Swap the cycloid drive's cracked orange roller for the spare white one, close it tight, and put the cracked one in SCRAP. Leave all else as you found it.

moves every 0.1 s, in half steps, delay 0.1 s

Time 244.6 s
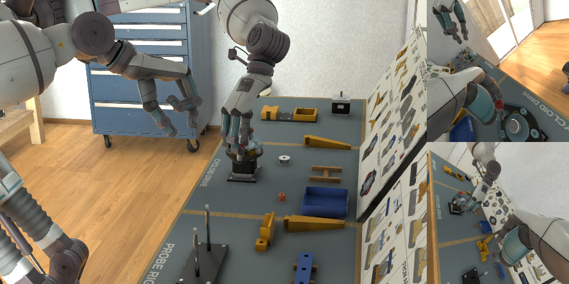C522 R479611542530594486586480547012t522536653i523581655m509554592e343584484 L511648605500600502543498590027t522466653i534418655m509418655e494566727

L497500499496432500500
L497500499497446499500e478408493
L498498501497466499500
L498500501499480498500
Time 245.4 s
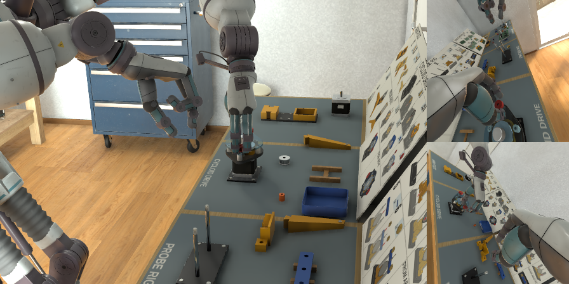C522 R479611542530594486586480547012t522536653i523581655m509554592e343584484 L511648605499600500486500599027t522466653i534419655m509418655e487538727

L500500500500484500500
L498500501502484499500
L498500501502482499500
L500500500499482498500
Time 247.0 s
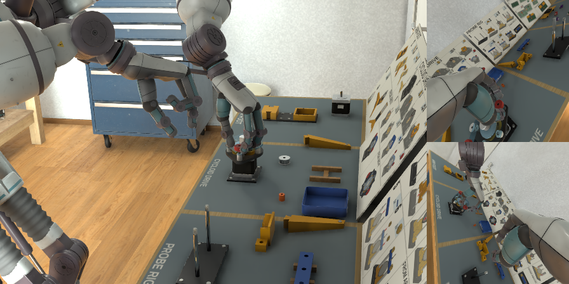C522 R479611542530594486586480547012t522536653i523581655m509554592e343584484 L511648605499600500416499554027t522466653i534419655m509418655e484528717

L499500498502394499500e499496397
L499502498504392499500
L499502496504394499500e520558419
L499502498504394499500e535602441
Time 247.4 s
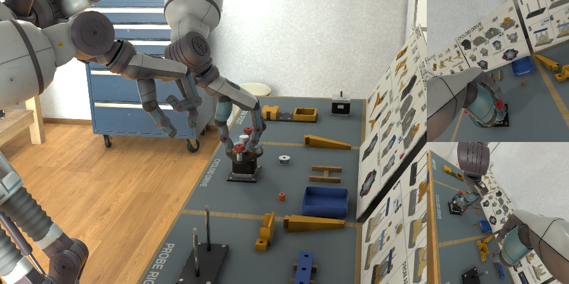C522 R479611542530594486586480547012t522536653i523581655m509554592e343584484 L511647605500600498402499479027t522466653i534418655m509418655e485529699

L501504502504392500500
L501504502505390502500
L497502497503390503500e496532422
L497504497503416501500i500504500m500504500
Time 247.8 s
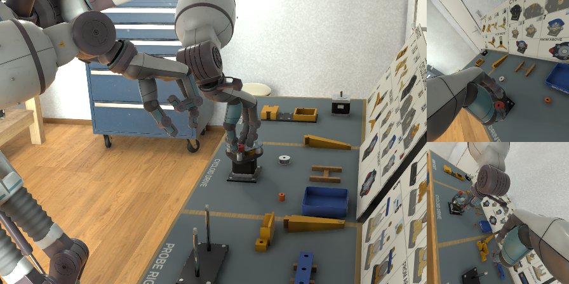C522 R479611543530594486586480547012t522536653i523581655m509554592e343584484 L511648606500600499449499414028t522466653i534418655m509418655e490547687

L499504496503462501500i500506500m500506500
Li500506500m500506500
L501504502t500497499i499501499m500501499
L500502500500502500500t500492499i499502499m500502498
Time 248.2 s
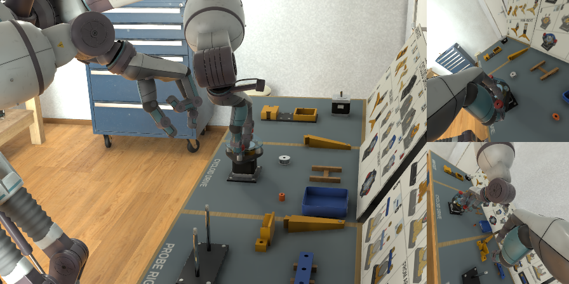C522 R479611542530594486586480547012t522536653i523581655m509554592e343584484 L511648605500600499474500403021t522466653i534424655m509424655e489550680

L499502498500504500500t501487497i499504498m500504497
L499500498500528500500t501489498
L501500502500570500500i499505499m500505499e498472529
L499500503500600500500t500490498i499506499
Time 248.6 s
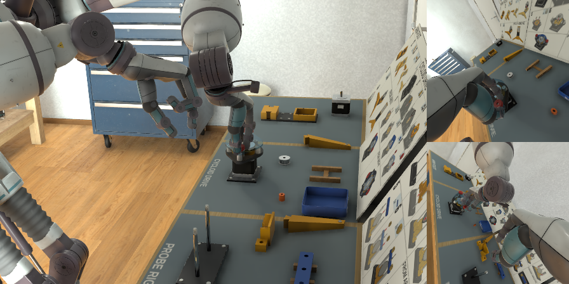C522 R479611542530594486586480547012t522536653i523581655m509554592e343584484 L511649605500600500459500409017t522461653i533424654m509424653e490549681

L499500503500608500500t500488497m500506498e511490584
L500500500498610501500t500486496i499507498
L501500502498610501500
L499500503497610499500e499488610
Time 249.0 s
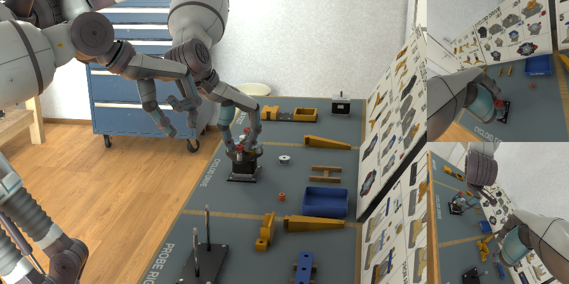C522 R479611542530594486586480547012t522536653i523581655m509554592e343584484 L511649605499600501405500468016t522461653i533425654m509425654e491545696

L498500501496610500500e495490614
L498500501496604501500
L498498501496598501500e492506595
L501500502496590501500
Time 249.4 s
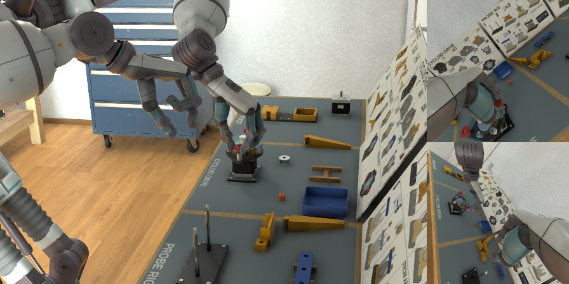C522 R479611542530594486586480547012t522536653i523581655m509554592e343584484 L511649605501600502411500545016t522461653i533425654m509424654e490543718

L500500500497572503500e491496549
L500500500497554503500
L500500500497548503500e492482512
L500500500497548503500
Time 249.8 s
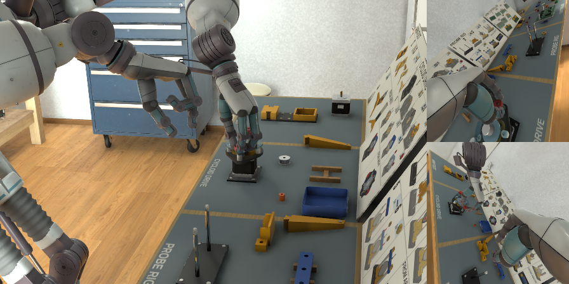C522 R479611542530594486586480547012t522536653i523581655m509554592e343584484 L511649605501600501445499583016t522461653i533425654m509424654e488542729

L500498500499546503500
L499498498498542501500e506526515
L499498498498542501500e516574537
L499498498500542500500e521604543
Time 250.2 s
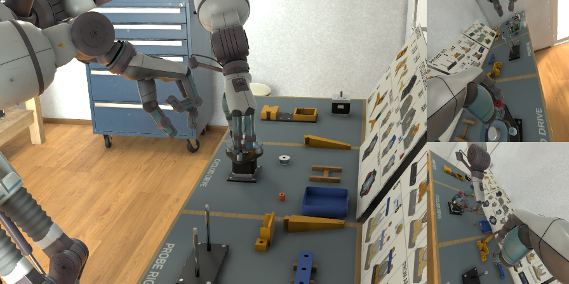C522 R479611542530594486586480547012t522536653i523581655m509554592e343584484 L511649605500600500475500597016t521462653i533425654m509424654e488541730

L502498499500542500500e519608531
L502498499500546500500
L499498498501556502500
L499498498501562502500
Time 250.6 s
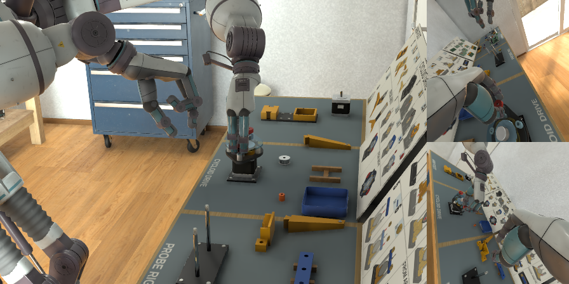C522 R479611543530594486586480547012t522536653i523581655m509554592e343584484 L511649605501600500510500600016t522462653i533425654m509424654e491562737

L501498497499568503500e513564467
L501498497500580500500
L499498498502590499500e517544421
L499500498503598501500e516530397
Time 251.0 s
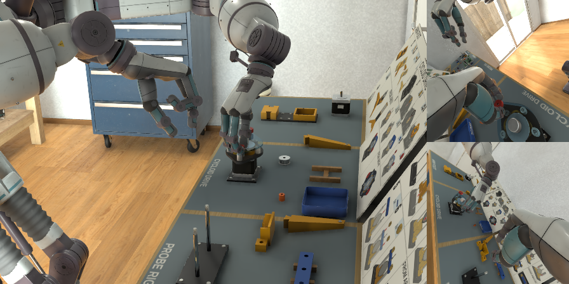C522 R479611543530594486586480547012t522536653i523581655m509554592e343584484 L511649605501600499561500579016t522462653i533425654m509425654e494577730

L501498497504606500500
L501498497504610499500e506506378
L499500498504610499500e501482375
L500498500504610499500e496474384
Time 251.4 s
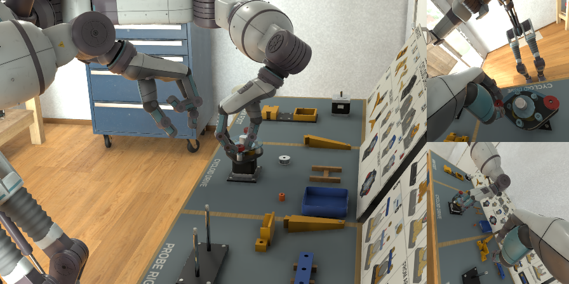C522 R479611542530594486586480547012t522536653i523581655m509554592e343584484 L511649605500600498599501513016t522461653i533425654m509425654e497582709

L500498500505612496500e492478396
L500498500505612496500e489476416
L500498500505610496500e487448428
L500498500505578496500e488446453
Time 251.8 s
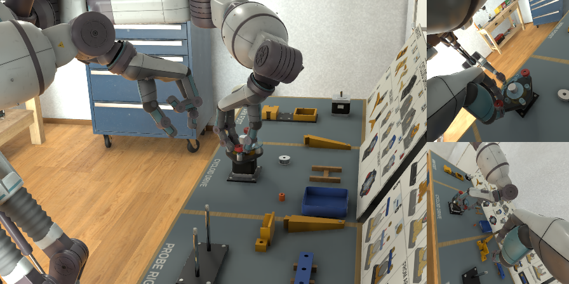C522 R479611542530594486586480547012t522536653i523581655m509554592e343584484 L511649605499600498576500435016t522461653i533425654m509425654e495578689

L500498500505534496500
hold
hold
hold
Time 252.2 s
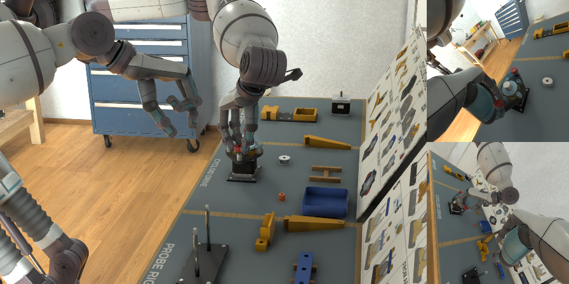C522 R479611542530594486586480547012t522536653i523581655m509554592e343584484 L511649605500600499558500418016t522461653i533425654m509425654e494571683

hold
hold
L501498502
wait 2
L501496502500498500500t500491498i499505499m500504499
Lt500498500i500501500m500501500
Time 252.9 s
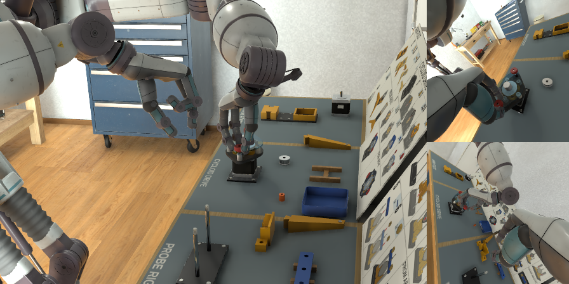C522 R479611542530594486586480547012t522536653i523581655m509554592e343584484 L511649605500600500558500418016t522461653i533425654m509425654e494571683

L501494502500498500500t500501500i500499500m500499500
L501492502500490500500
L501494502500452500500t500500499i500499499m500499499e505508518
L500498500500412500500t500500499i500498500
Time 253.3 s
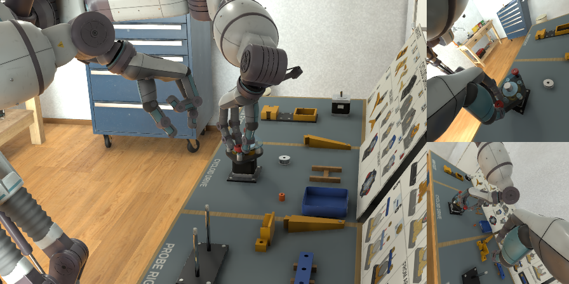C522 R479611542530594486586480547012t522536653i523581655m509554592e343584484 L511648605500600500561500421020t522464653i533424655m509423654e494571684

L503502501498394501500t500502500i500497500m500497500e511520562
L503502501498390501500e510512582
L501498502498390501500i500497500m500497500e509506595
L499500503496390501500e506502609
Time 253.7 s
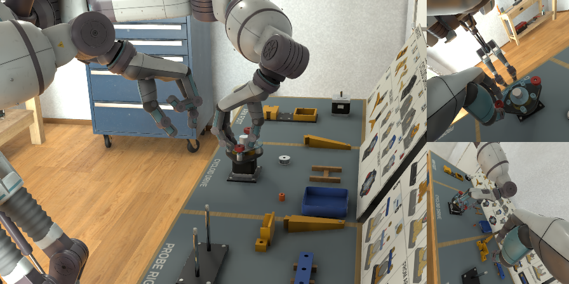C522 R479611542530594486586480547012t522536653i523581655m509554592e343584484 L511648605501600501598499481024t522465653i533421654m509420654e496574695

L499498503496388501500m500499500e499492620
L499500503496388501500i500499500e493484621
L498498501494394502500e487470610
L498498501494398500500
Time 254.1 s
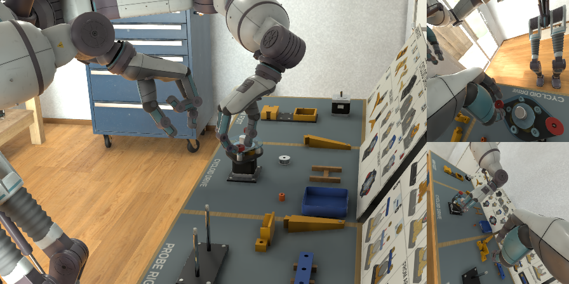C522 R479611542530594486586480547012t522536653i523581655m509554592e343584484 L511648605501600503580498560026t522466653i533419654m509419654e496571718

L498498501496410500500e480440570
L498498501496424500500
L497498499496432500500e477408518
L497502499496444500500
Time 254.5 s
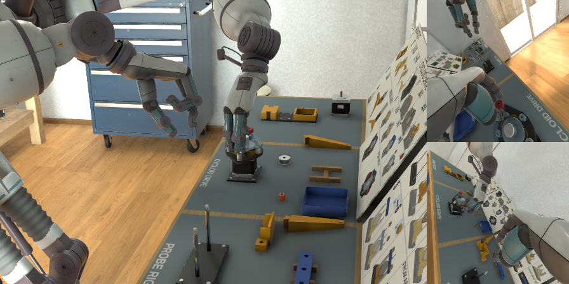C522 R479611542530594486586480547012t522536653i523581655m509554592e343584484 L511647605500600502525498597026t522466653i533419654m509419654e492558732

L498500501497464499500
L499500503499478498500
L500500500500484500500
L500500500500484500500
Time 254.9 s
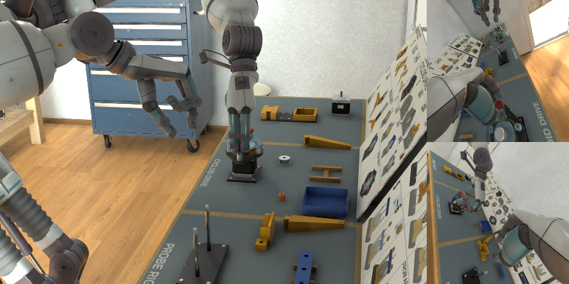C522 R479611542530594486586480547012t522536653i523581655m509554592e343584484 L511648605500600500494500600026t522466653i533419654m509419654e488543730

L500502500500482500500e484444470
L500500500499482498500
L500498500499484498500
L498500501500484500500
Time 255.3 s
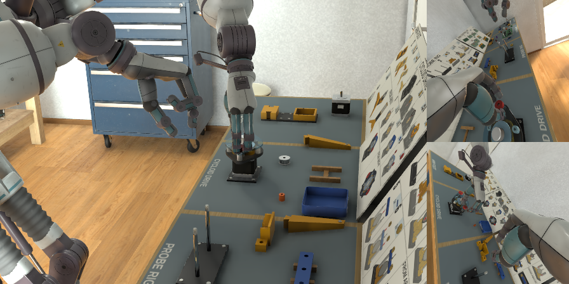C522 R479611542530594486586480547012t522536653i523581655m509554592e343583484 L511648605500600500481500598026t522466653i533419654m509419654e485532724

L500500500502482499500
L501500502502482499500e466432434
L500500500502484499500e472450449
L498502501500484500500e479466461
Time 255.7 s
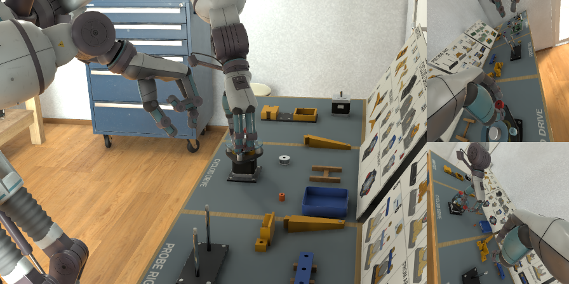C522 R479611542530594486586480547012t522536653i523581655m509554592e343584484 L511647605500600500468500595026t522466653i533419654m509419654e479518712

L498500501501478502500e501502508
L498500501500472500500
L503500503499468498500
L505498502499468498500
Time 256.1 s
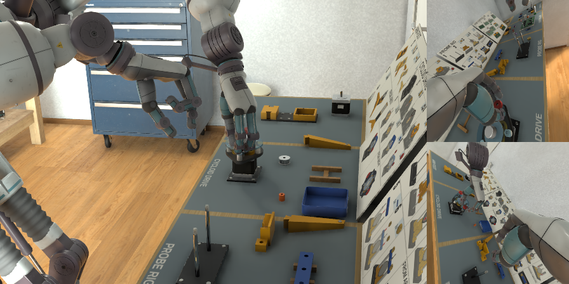C522 R479611542530594486586480547012t522536653i523581655m509554592e343584484 L510648605499600500453499589026t522466653i533419654m509419654e479519713

L501498497500470500500
L499498496500470500500
L499500496502468499500e507512495
L500500500502446499500e508510476
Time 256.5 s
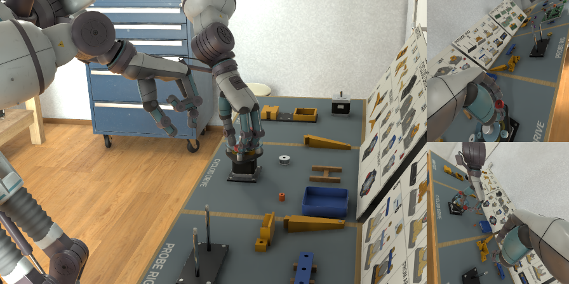C522 R479611542530594486586480547012t522536653i523581655m509554592e343584484 L511647605499600500434500575026t522466653i533419654m509419654e483527719

L500502500502418499500e508506450
L499502498501402497500e506504421
L499502498502394499500e499498397
L499502498502392499500
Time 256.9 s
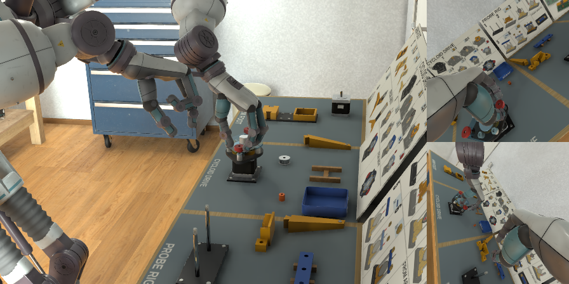C522 R479611543530594486586480547012t522536653i523581655m509554592e343584484 L511647606499600499404500529026t522466653i533419654m509419654e485528710

L499500496504394499500e519556416
L499502498504394500500e535600441
L501504502504392500500
L501504502505390502500
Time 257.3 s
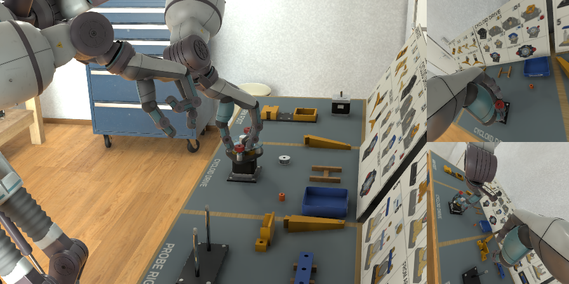C522 R479611542530594486586480547012t522536653i523581655m509554592e343584484 L511647605500600498413499451026t522466653i533419654m509419654e488539694

L497502497505390502500e496532422
L496504495504416500500i500503500m500503500
L499504496503462501500i500504500m500504500
L500508500i500504500m500504500
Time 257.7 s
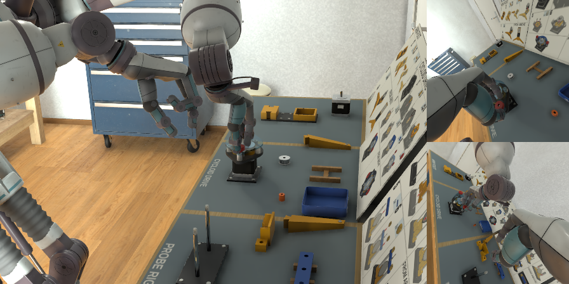C522 R479611542530594486586480547012t522536653i523581655m509554592e343584484 L511647605501600499471500404026t522466653i533419654m509419654e489548681

Li500504500m500504500
L501502502500502500500t500498500i501500500m499500500
L500500500500504500500t500492499i500502499m500502499
L499500498500528500500t501486497i499505498m500504498
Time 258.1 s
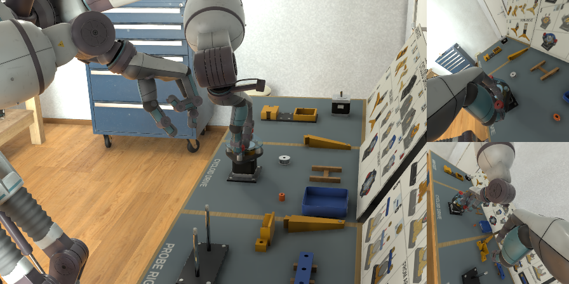C522 R479611543530594486586480547012t522536653i523581655m509554592e343584484 L511648605500600500474500404022t522466653i534424654m509424654e489549680

L500500500500570500500t501484496i499506498m500506498e498472529
L499498503500598500500
L499498503498608501500i499506499m499507498e512492586
L501500502497610499500t500486496i499507498
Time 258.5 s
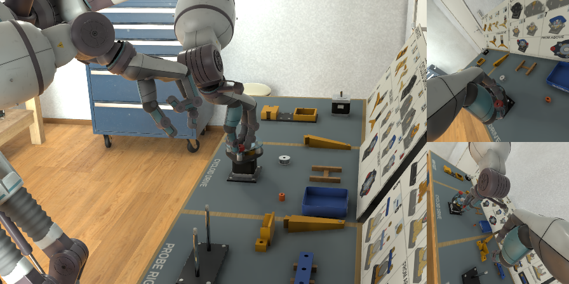C522 R479611542530594486586480547012t522536653i523581655m509554592e343583484 L511649605500600500434500425016t522462653i534425654m509425654e489544686

L501500502497610499500e506488609
L499498503498610501500e499488610
L499498503496610501500e496496617
L499498503496606501500e494504612
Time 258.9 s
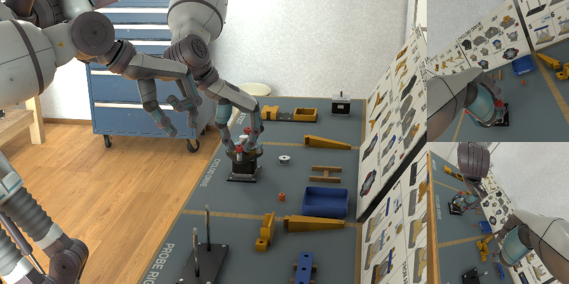C522 R479611542530594486586480547012t522536653i523581655m509554592e343584484 L511649605500600502400500497016t523462653i534425654m508425654e491543707

L499498503496598501500e492506595
L499498503496590501500e489500573
L498498501494572502500
L498498501495556504500
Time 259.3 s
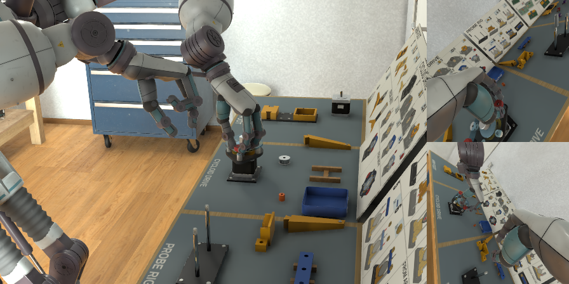C522 R479611542530594486586480547012t522536653i523581655m509554592e343584484 L511649605501600502425499566016t523461653i534425654m508425654e489542726

L498498501497548503500e491482510
L500500500499546503500
L500498500499546503500
L500498500498544501500e506528517
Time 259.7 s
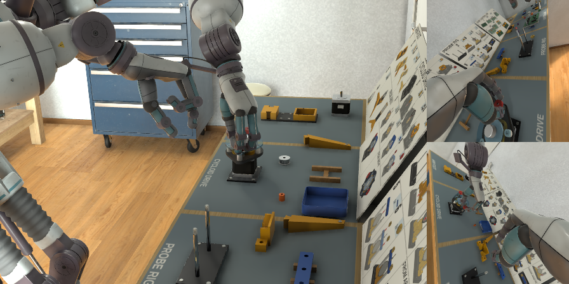C522 R479611542530594486586480547012t522536653i523581655m509554592e343584484 L511649605501600501456499590016t522461652i534425654m508424654e487539729

L500498500498542501500e517574534
L500498500499540503500e521604543
Re500502500 L502498499499542503500e518608536
L502498499500546500500
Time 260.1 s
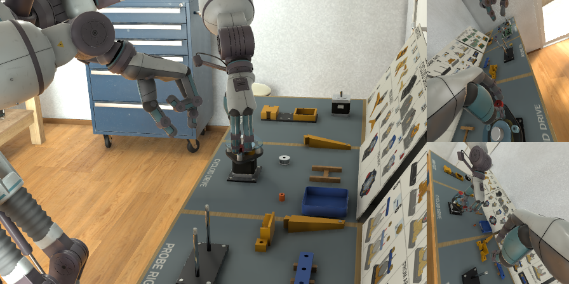C522 R479611542530594486586480547012t522536653i523581655m509554592e343584484 L511649605500600500487500599016t522461653i534425654m508425654e490552735

L499498498500556500500
L499498498500564500500
L502498499500568500500t499486496m500507497e513564467
L502498499500578500500
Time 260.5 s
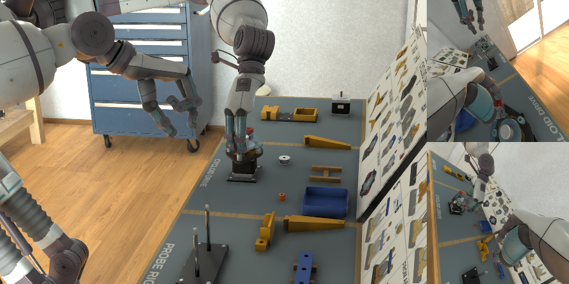C522 R479611542530594486586480547012t522536653i523581655m509554592e343584484 L511649605500600500528500596016t522461653i534425654m508425654e493571736

L501498497502590499500e515540423
L501498497503600501500
L501498497504606499500e512514382
L501498497504608499500e506496378
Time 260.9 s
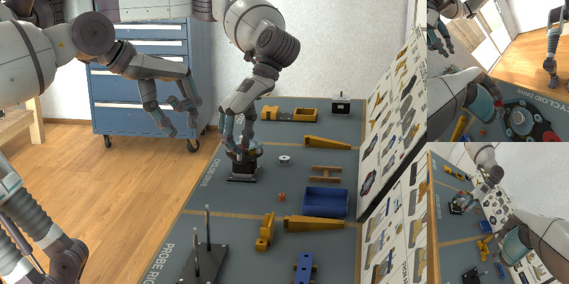C522 R479611542530594486586480547012t522536653i523581655m509554592e343584484 L511649606500600499581501559016t522461653i534425654m508425654e496582721

L499498498506610498500e499476380
L500498500506610498500e495474386
L501498497505610496500e491476398
L502498499505610496500e488474414
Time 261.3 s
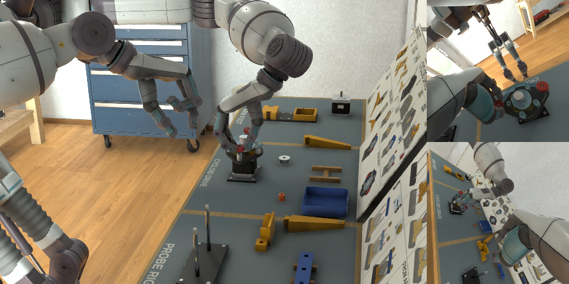C522 R479611542530594486586480547012t522536653i523581655m509554592e343584484 L511649605499600498598501482016t522461653i534425654m508425654e496580698

L500498500505610496500e485444429
L500498500505578496500
L500496500505534496500e493470477
L501498502
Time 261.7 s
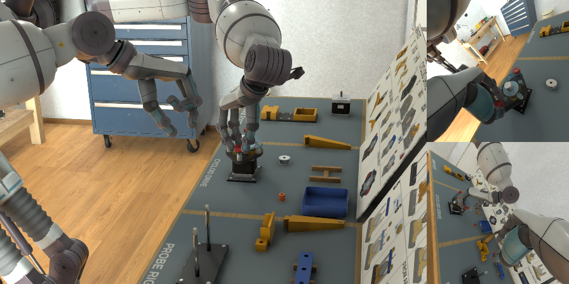C522 R479611542530594486586480547012t522536653i523581655m509554592e343584484 L511649605498600499561500421016t522462653i534425654m508425654e494573684

L501498502
Lt498490497i499504499m500505498
Lt499495499i500502500m500502499
L501498502501498497500t501500500i500499500m500499500
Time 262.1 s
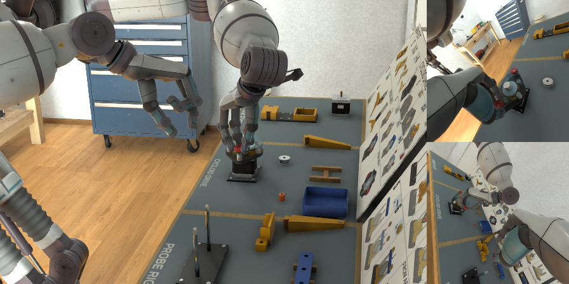C522 R479611542530594486586480547012t522536653i523581655m509554592e343584484 L511649605499600500558501419016t522462653i534425654m508425654e494571683

L501496502t501500500
L501494502499496498500t500500499
L500494500499468498500t500500499i500499500m500499500
L500496500500426500500t500501500i500498500m500498500e507516529
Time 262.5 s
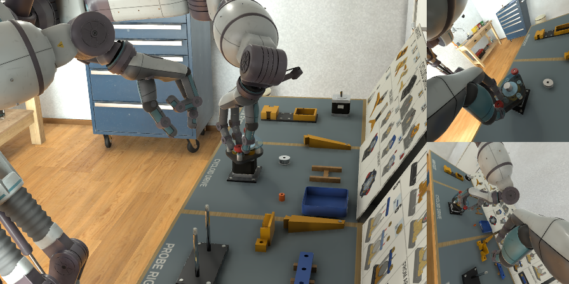C522 R479611542530594486586480547012t522536653i523581655m509554592e343584484 L511648605500600500559500420019t522464653i534424654m508424654e494571683

L503500501501402502500t500502500i500497500m500497500e509520550
L503500503498396501500m500498500e511514568
L501500502498396501500t500501500i500498500m500497500
L499498503498396501500i500498500e507502596
